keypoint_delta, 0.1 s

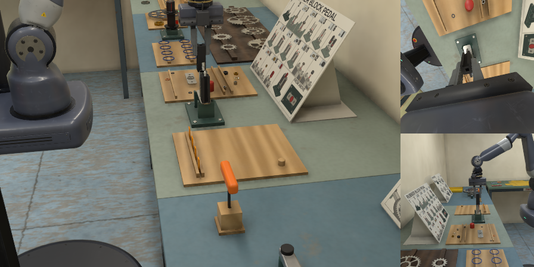R -6 427 1266, 0 100 0, 99 0 16, 22. Base. Camera 1456, -1 47 88, 100 2 0

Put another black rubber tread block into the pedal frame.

R500502500504501500496501499 B500500500
